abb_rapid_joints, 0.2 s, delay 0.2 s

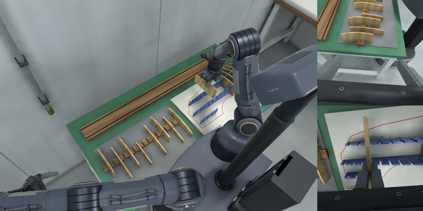R joints -31 32 -68 118 21 40 -40, 357 -349 166, 0 2 -100, -11 -99 -2, 5. L joints 55 49 8 48 10 109 -142, 395 511 210, -9 -76 -64, -99 11 0, 110. Torso joints 507. Base. Camera -22 465 1191, 37 -42 -83, -69 -72 5
T_ROB_R: MoveAbsJ [-30.5,32.0,-67.7,117.7,20.9,39.9,-39.7], vmax, fine, tool0;
T_ROB_R: g_MoveTo 5.2;
T_ROB_L: MoveAbsJ [54.5,48.9,7.9,47.8,10.1,109.1,-142.1], vmax, fine, tool0;
T_ROB_L: g_MoveTo 110.0;
Set_torso [506.6];
Set_base [0.0,0.0,0.0];

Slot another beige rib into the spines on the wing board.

T_ROB_R: MoveAbsJ [-12.3,30.5,-64.7,108.7,20.5,43.9,-52.4], vmax, fine, tool0;
T_ROB_R: g_MoveTo 0.2;
T_ROB_L: MoveAbsJ [54.5,49.0,7.9,47.8,10.1,109.1,-142.2], vmax, fine, tool0;
Set_base [-0.1,0.0,0.0];
